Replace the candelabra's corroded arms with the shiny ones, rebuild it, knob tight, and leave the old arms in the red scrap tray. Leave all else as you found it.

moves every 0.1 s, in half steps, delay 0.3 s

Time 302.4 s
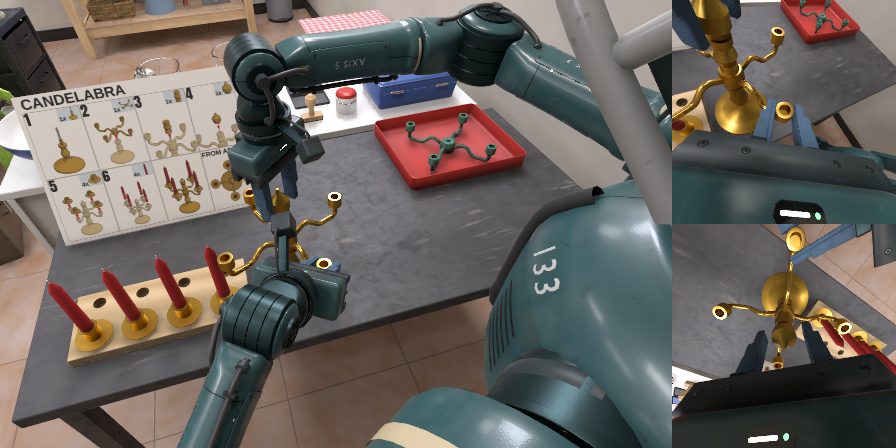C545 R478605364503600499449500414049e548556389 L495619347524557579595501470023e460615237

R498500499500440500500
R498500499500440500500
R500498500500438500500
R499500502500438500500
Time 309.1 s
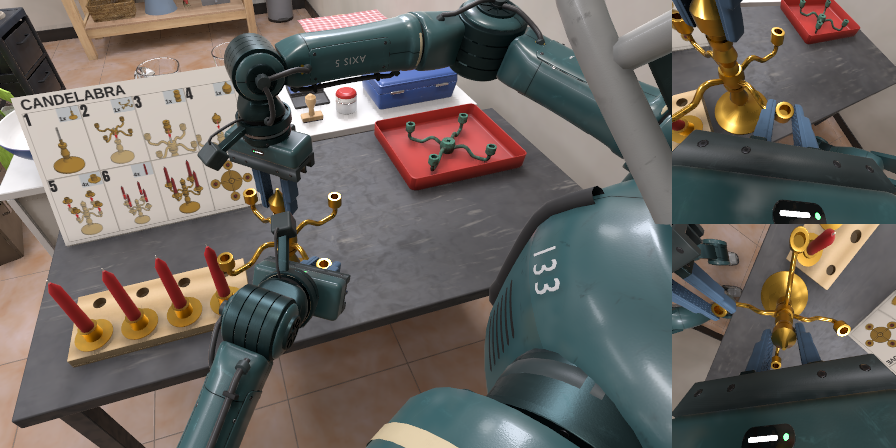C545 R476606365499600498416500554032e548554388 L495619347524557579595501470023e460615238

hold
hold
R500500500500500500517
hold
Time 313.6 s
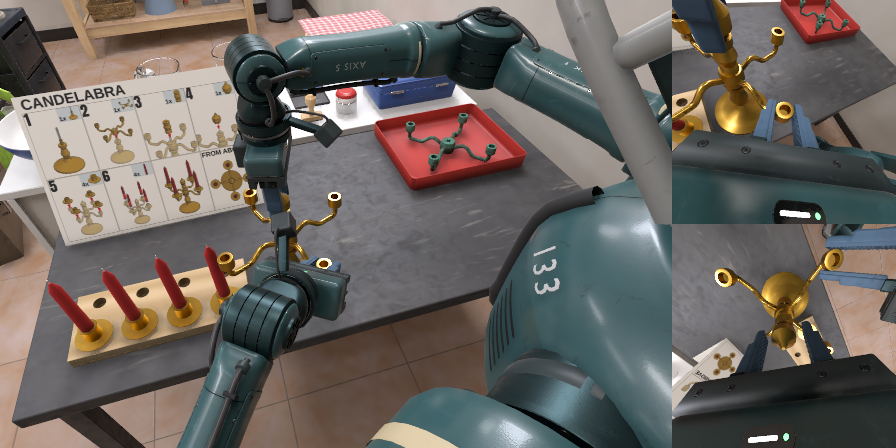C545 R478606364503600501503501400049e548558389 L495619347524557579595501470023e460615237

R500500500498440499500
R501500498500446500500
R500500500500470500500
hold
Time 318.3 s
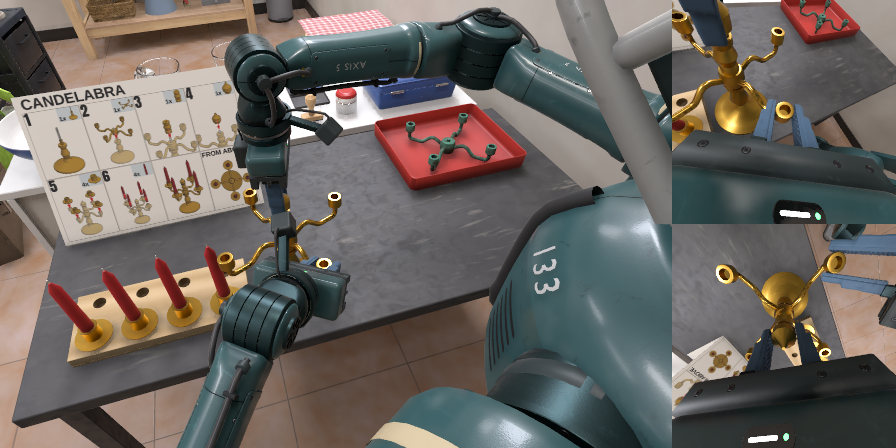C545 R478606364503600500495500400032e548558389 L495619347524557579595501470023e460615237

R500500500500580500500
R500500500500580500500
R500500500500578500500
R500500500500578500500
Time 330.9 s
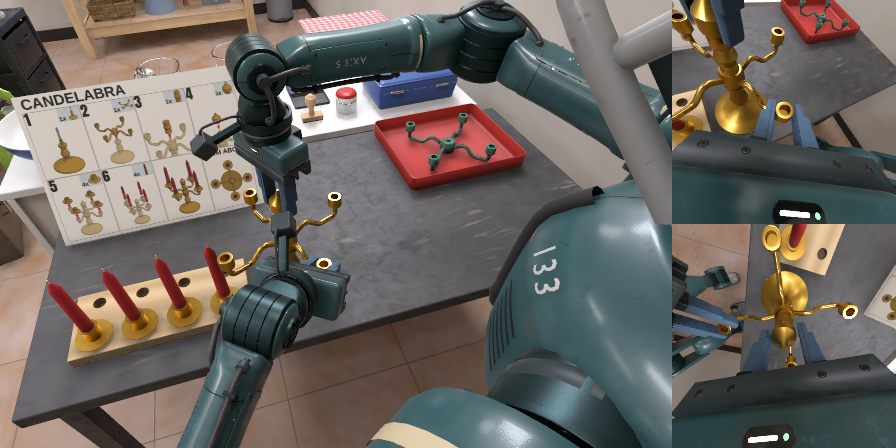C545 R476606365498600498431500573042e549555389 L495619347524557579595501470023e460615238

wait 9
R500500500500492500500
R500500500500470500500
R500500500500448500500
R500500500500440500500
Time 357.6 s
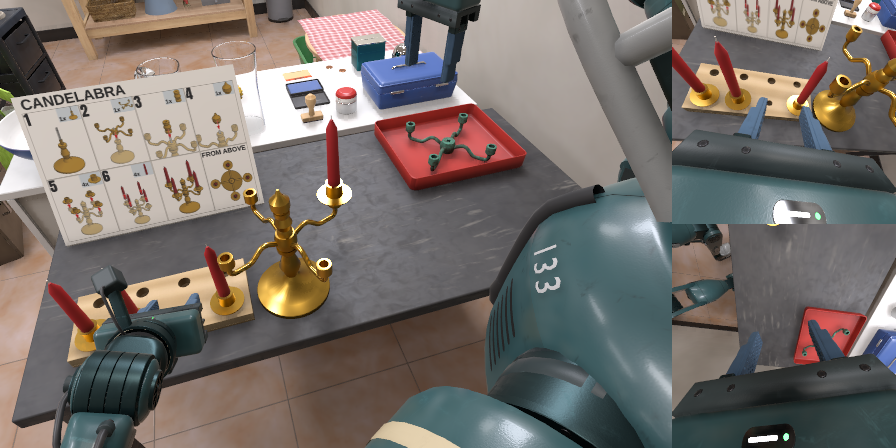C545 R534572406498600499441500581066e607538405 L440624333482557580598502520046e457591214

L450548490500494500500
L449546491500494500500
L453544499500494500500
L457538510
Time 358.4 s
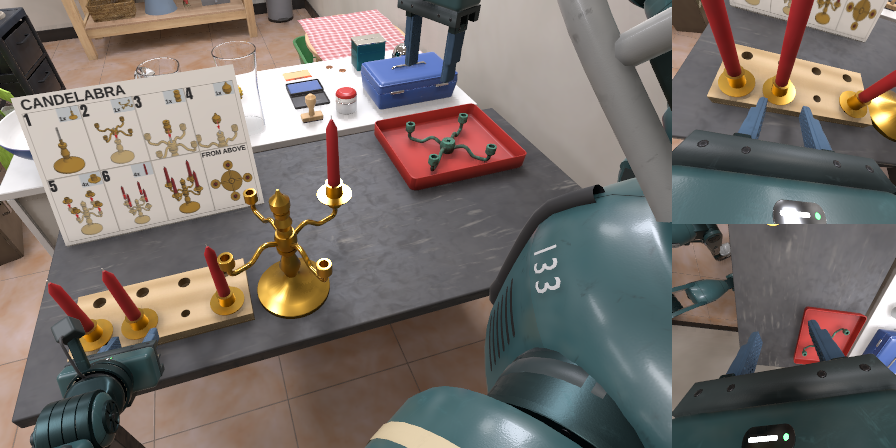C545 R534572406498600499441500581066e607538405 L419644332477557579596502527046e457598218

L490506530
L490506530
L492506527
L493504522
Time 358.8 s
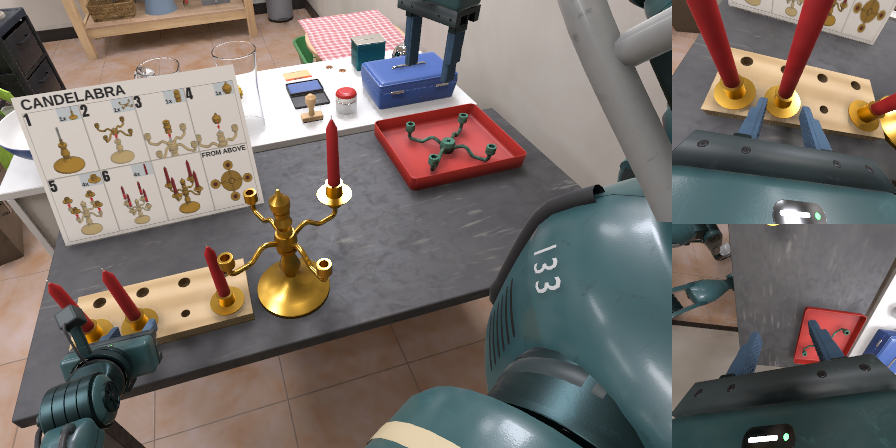C545 R534572406498600499441500581066e607538405 L416646337477557579596502527046e456602225

L495502516
L497502510
hold
hold
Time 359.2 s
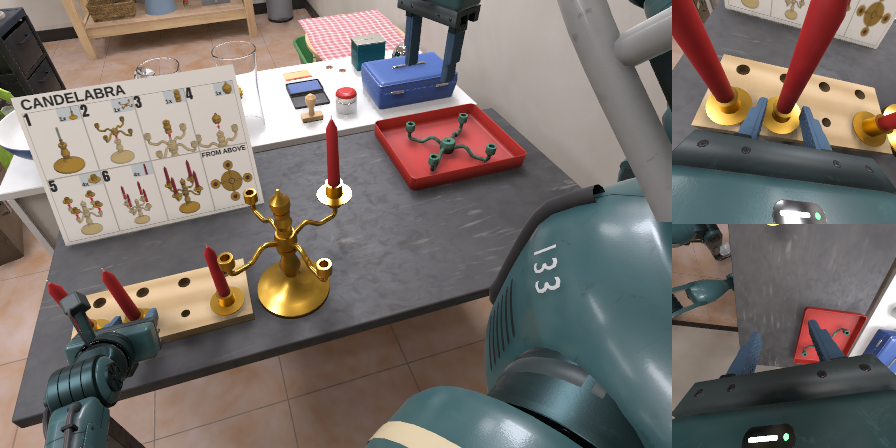C545 R534572406498600499441500581066e607538405 L414648343477557579596502527046e456605231

hold
L498502499500500500496
L497504500500500500460
L499504502500500500460
L500500500500500500465
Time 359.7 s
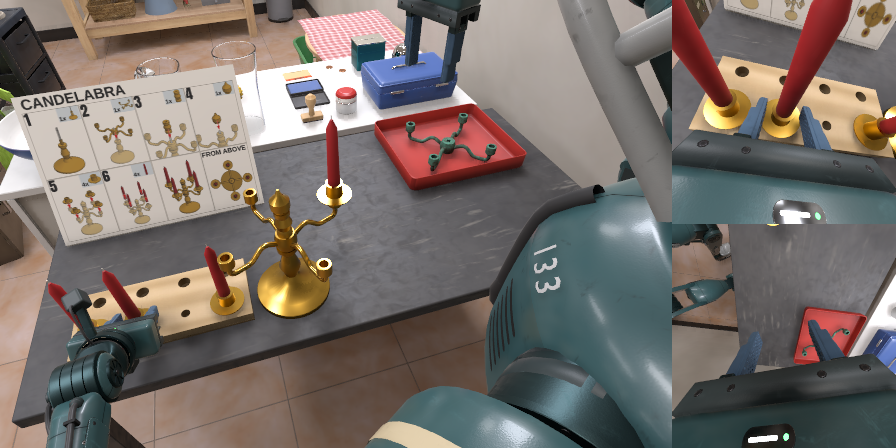C545 R534572406498600499441500580066e607538405 L414648344477557579596502527046e456606232

hold
hold
hold
hold
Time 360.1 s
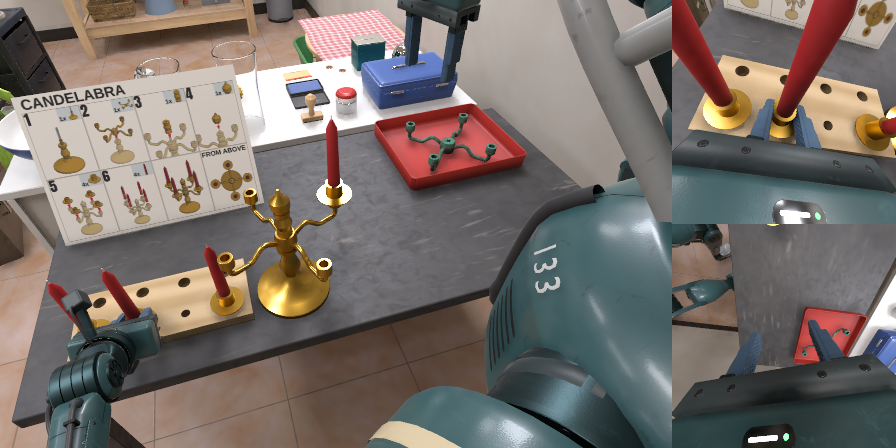C545 R534572406498600499441500581066e607538405 L413648344477557579596502527028e456606233

L500498500
L500496500
L500492500
L500488500
L500488500
L500488500
L500486500
L500486500
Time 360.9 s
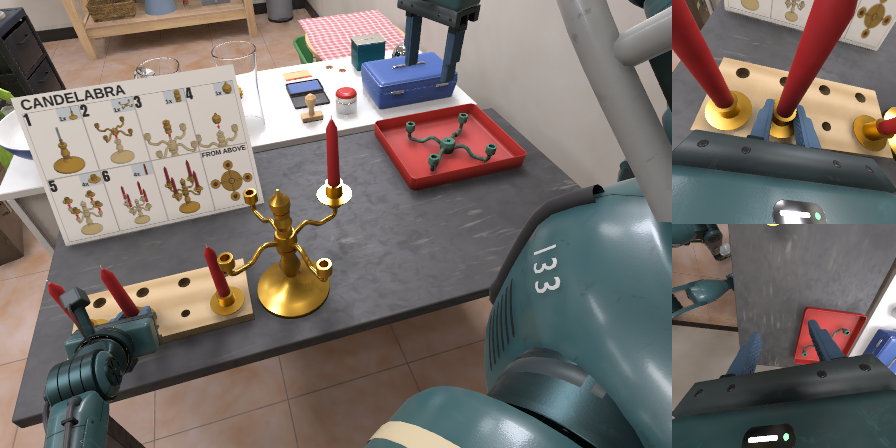C545 R534572406498600499441500581066e607538405 L413647344477558578596502527028e455606233

L500488500
L500490500
L500492500
hold
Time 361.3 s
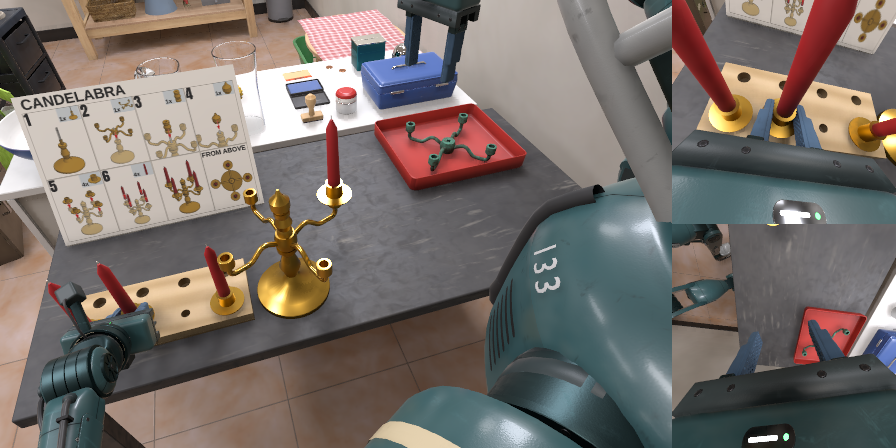C545 R534572406498600499441500581066e607538405 L413645344477557579596502527028e455605232

hold
L500498500
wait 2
L500494500
L501488498
L503476500
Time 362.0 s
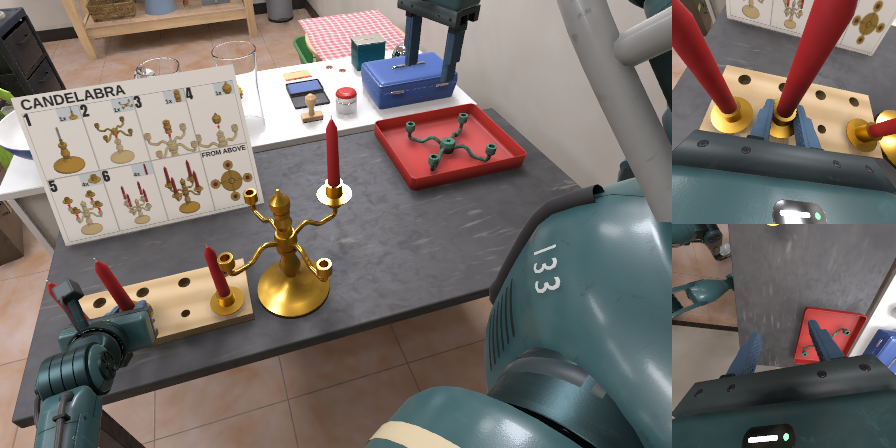C545 R534572406498600499441500581066e607538405 L413643344477557579596502527028e455604232

L502468501
L501460498
L506456495
L517452490500502500500
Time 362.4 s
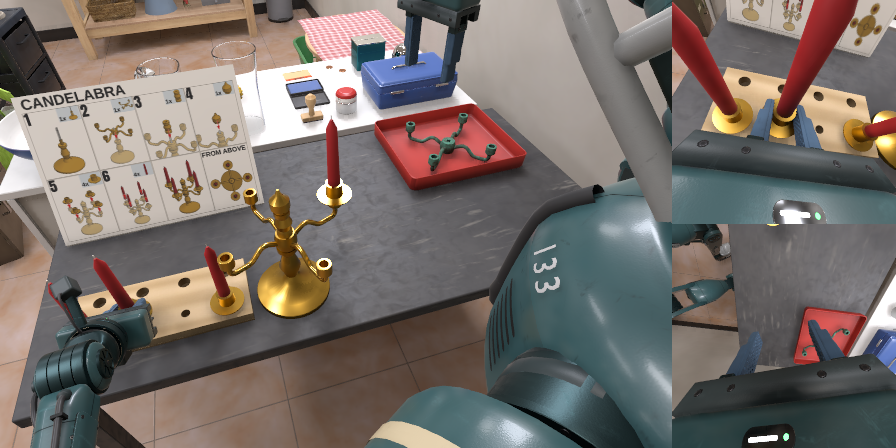C545 R534572406498600499441500581066e607538405 L414640344477557579596502527028e454603231

L527448488502506501500
L539450482502508501500
L545452477500510500500
L548454476498510499500
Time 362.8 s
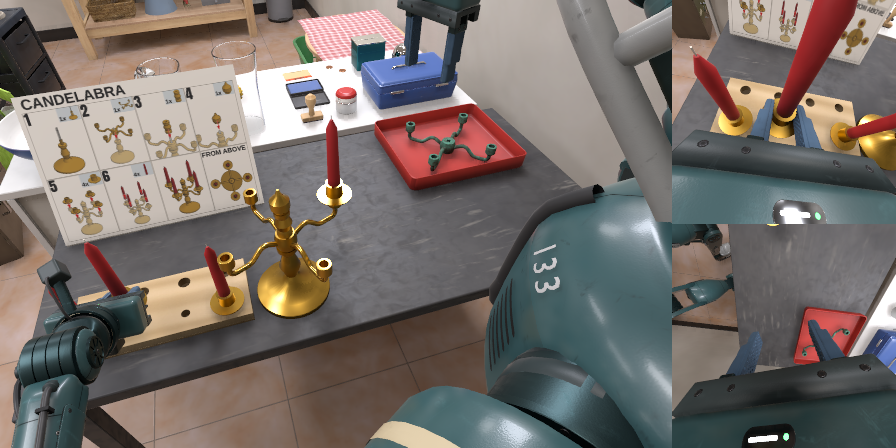C545 R534572406498600499441500581066e607538405 L415632344477557579596502527028e453600229

L547452478501510498500
L547452478501510498500
L547456478500512500500
L550456480500512500500
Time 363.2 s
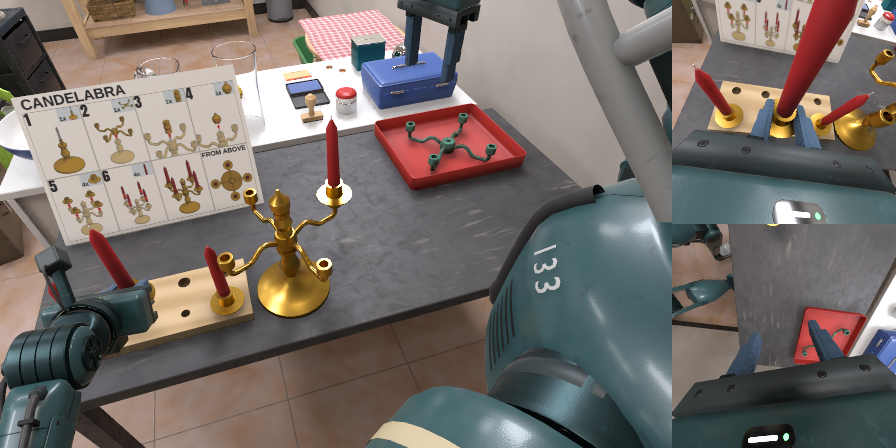C545 R534572406498600499441500581066e607538405 L425620339482557580598502520028e454594222

L555458484500510500500
L558464489500510500500
L561470496500512500500
L562476504500514500500
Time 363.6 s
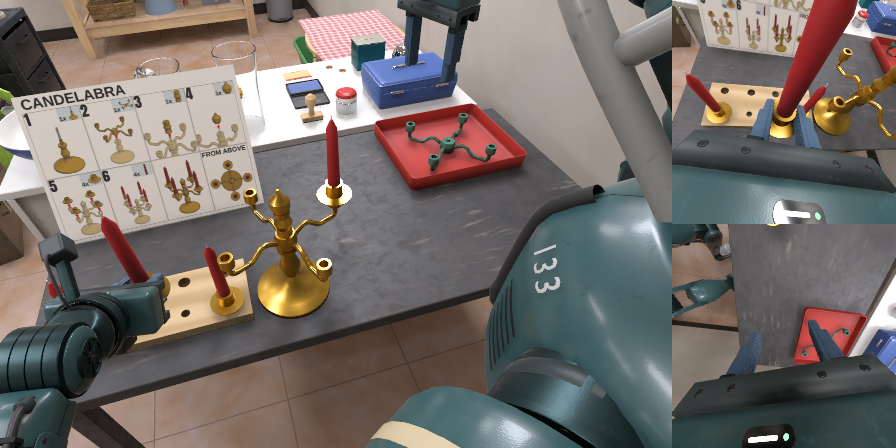C545 R534572406498600499441500581066e607538405 L435610334489557581599502512028e455587216

L564482511500512500500
L565486514500512500500
L564492516501512498500
L564494518501512498500
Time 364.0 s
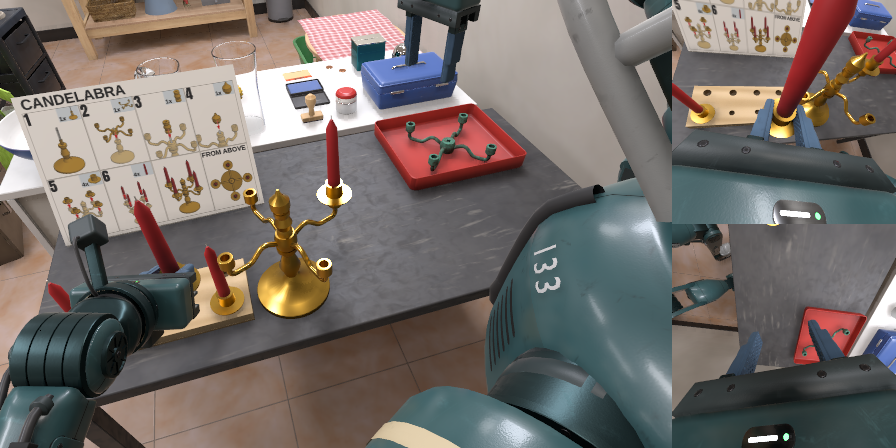C545 R534572406498600499441500581066e607538405 L449603333496557582600502503028e455584214

L564494521500512500500e487518533
L566494520500512500500
L564496518500512500500
L564494518500512500500
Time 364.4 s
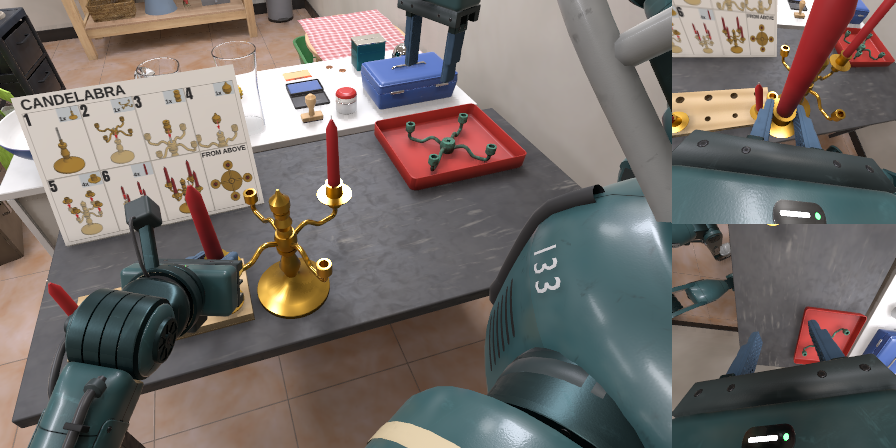C545 R534572406498600499441500581066e607538405 L461602336503557582600501496028e453588219

L564494518500510500500
L562496517500510500500
L558498516500510500500
L544504515500508500500
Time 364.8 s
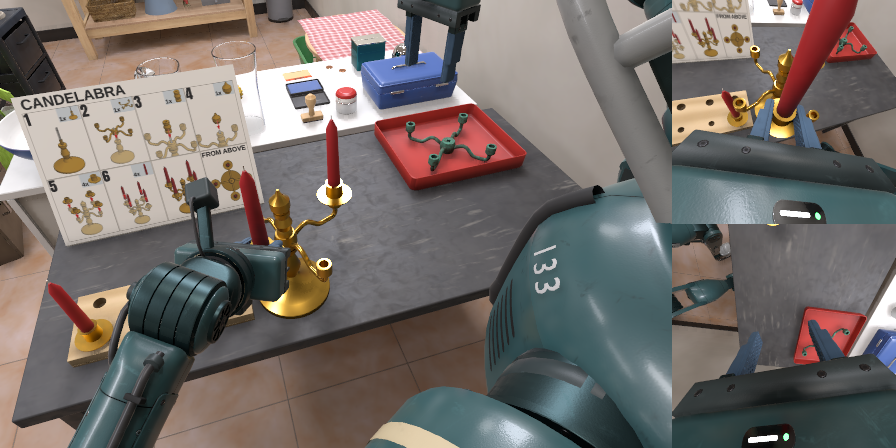C545 R534572406498600499441500580066e607538405 L477600341511557581599502485028e451592228

L532508514501506498500
L526510512501504498500
L524514511500504500500
L517516508
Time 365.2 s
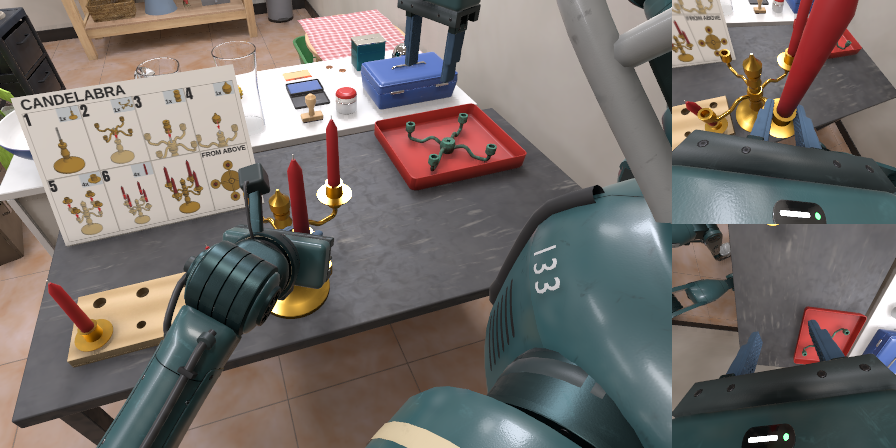C545 R534572406498600499441500581066e607538405 L489600345516558580598502479028e450597238

L509516504
L504516501
L501514498
L498508499
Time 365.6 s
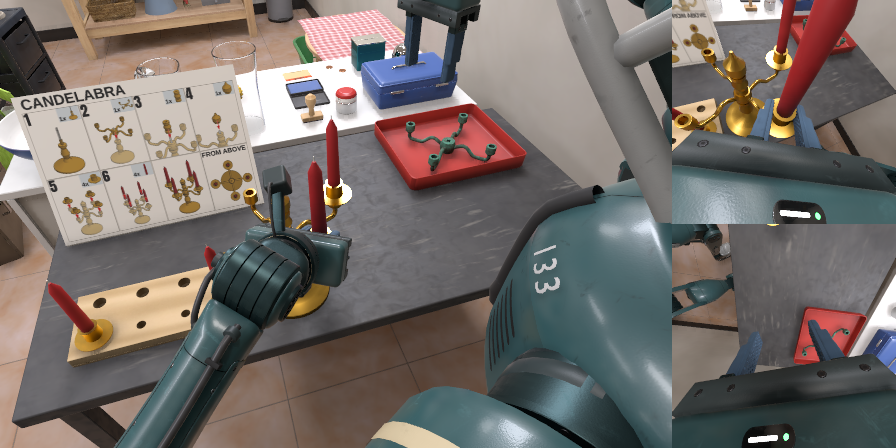C545 R534572406498600499441500581066e607538405 L494603347519557580597502476028e450600243

L500504500
L500502500
hold
hold
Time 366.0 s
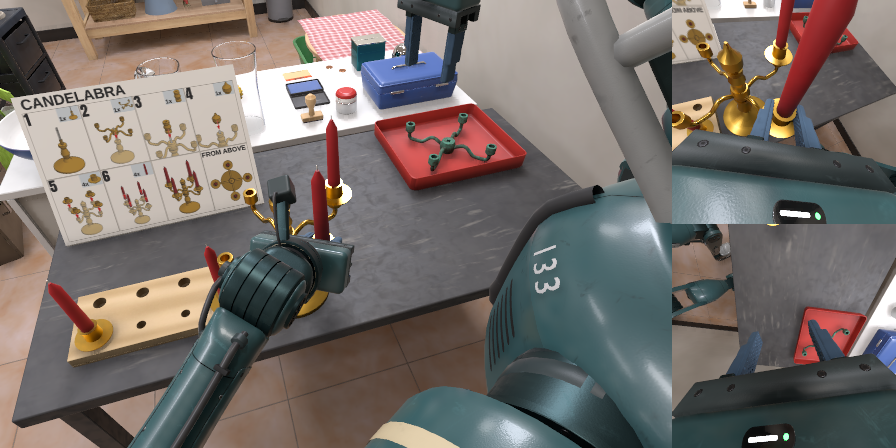C545 R534572406498600499441500580066e607538405 L495606347519557580597502476028e451602242

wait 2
L500500500
L500502500
L498504499
L497506500
L499508502
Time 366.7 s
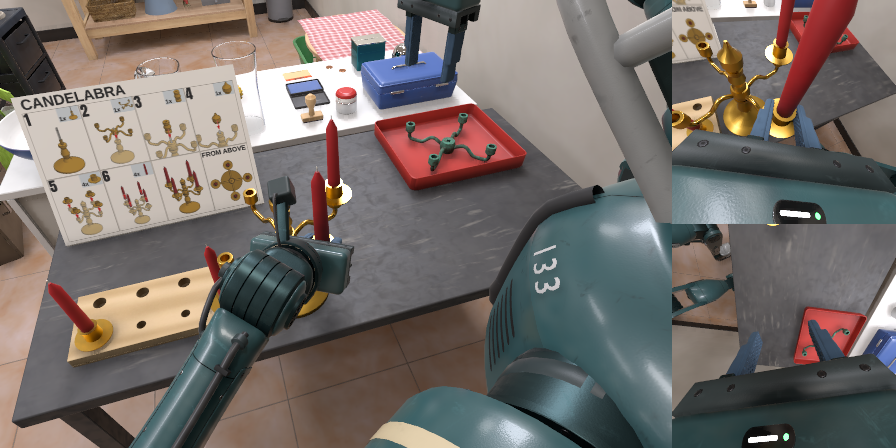C545 R534572406498600499441500581066e607538405 L495607347519557580597502476028e451602242

L500508500
L500508500
L500508500
L500510500
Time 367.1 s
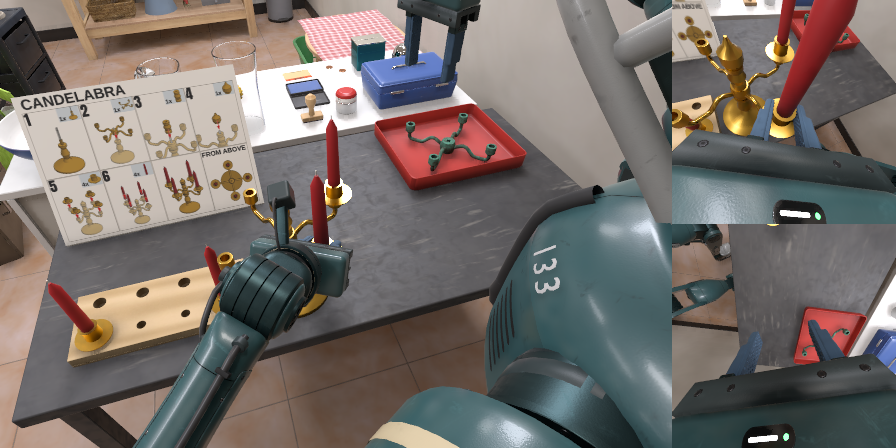C545 R534572406498600499441500581066e607538405 L495608348519557580597501476028e452602241

L500508500
L500508500
L500508500
L500508500
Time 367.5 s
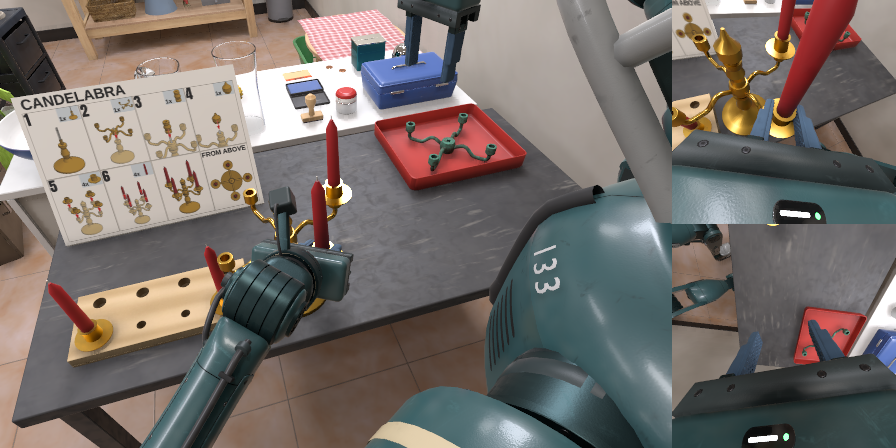C545 R534572406498600499441500581066e607538405 L495611347519557580597501476028e452603240

L500506500
L500508500
L500500500
hold
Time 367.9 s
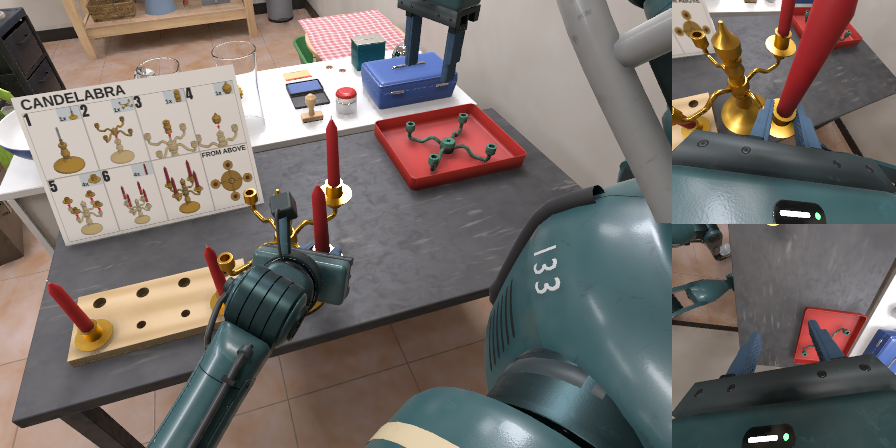C545 R534572406498600499441500581066e607538405 L495612348519557580597502476028e453604240

hold
hold
hold
hold
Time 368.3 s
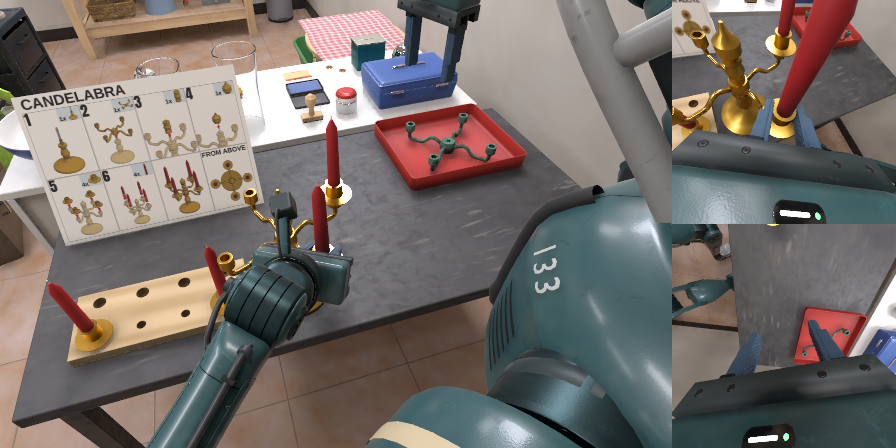C545 R534572406498600499441500581066e607538405 L495612348519557580597502476028e453604240

L500500500500500500518
hold
hold
hold
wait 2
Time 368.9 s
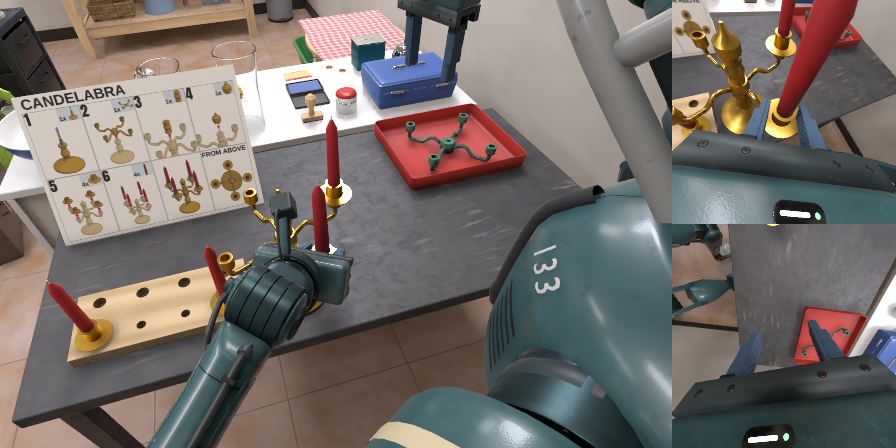C545 R534572406498600499441500581066e607538405 L495612348519557580597502476038e453604240

L498500496
L496500489
L494498481
L493496472
L492496464
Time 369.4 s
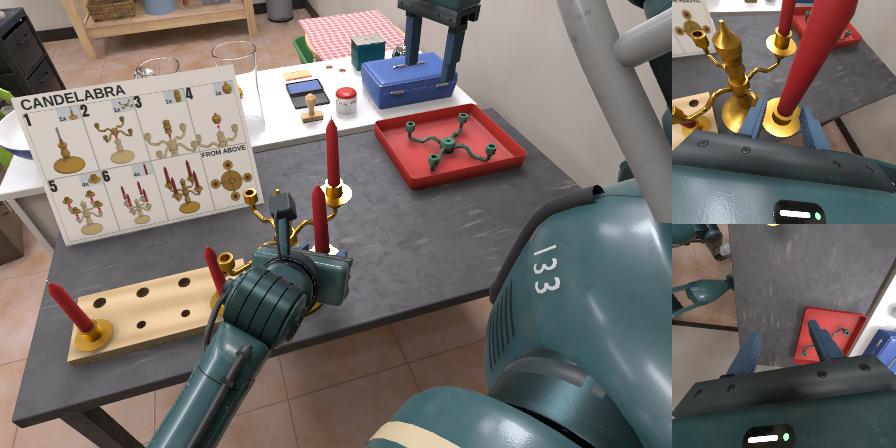C545 R534572406498600499441500581066e607538405 L494612347519557580597502476046e453604239

L490498460
L485500461
L479504464500502500500
L470514470500504500500
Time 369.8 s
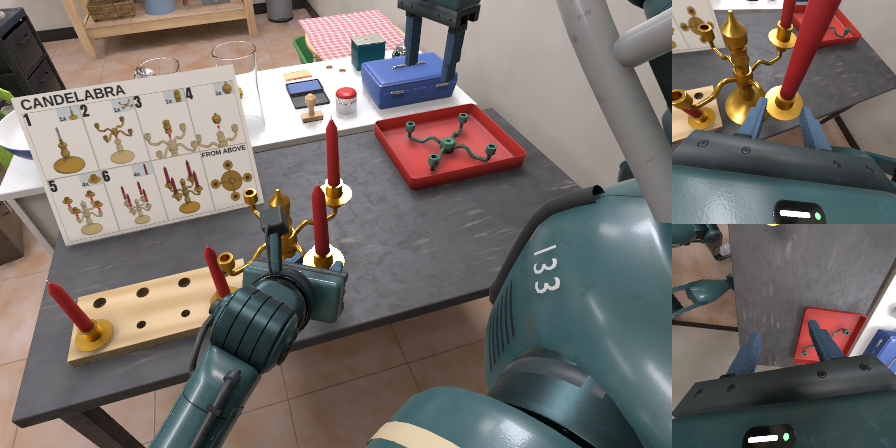C545 R534572406498600499441500580066e607538405 L493611340519557580597502476046e453600232

L464522475500504500500
L459526481500504500500
L458528489500504500500
L458530493500504500500
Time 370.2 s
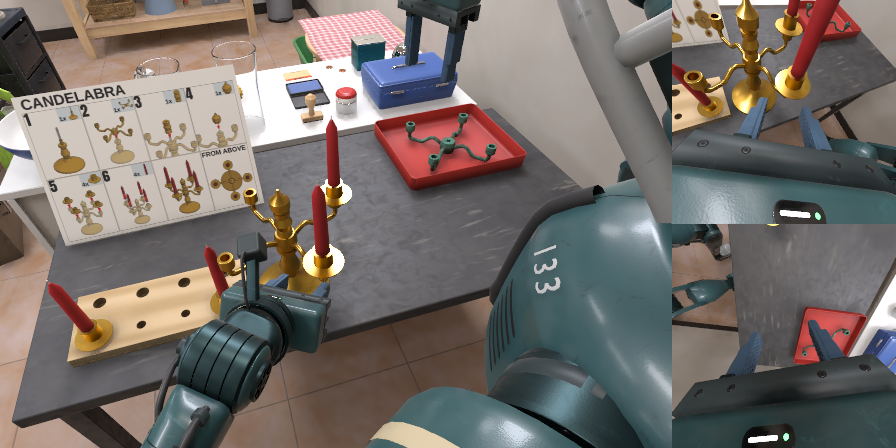C545 R534572406498600499441500581066e607538405 L487613333520557580597502475046e454592219

L458530493500504500500
L460532493500504500500
L462532491500504500500
L459530491500504500500
